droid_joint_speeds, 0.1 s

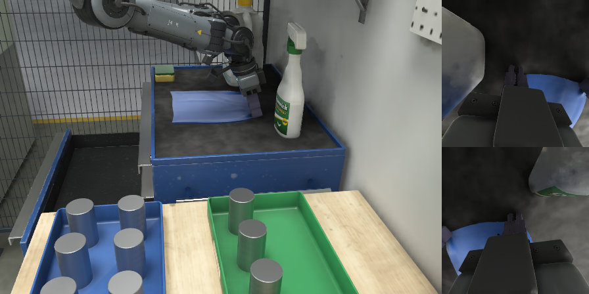R joints 33 -16 -31 39 12 -60 26, 596 33 978, 30 -1 -95, -4 -100 0, 5. L joints 19 -1 -6 65 0 -67 4, 599 205 979, 30 -1 -95, -3 -100 0, 6. Torso joints 710. Camera 337 -972 1430, 14 87 -48, 99 -15 2

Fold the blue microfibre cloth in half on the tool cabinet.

[-0.13, 0.06, -0.06, 0.29, 0.06, -0.16, -0.04, 0.93, -0.13, 0.01, 0.01, 0.23, 0.00, -0.05, 0.00, 0.93, 0.000]
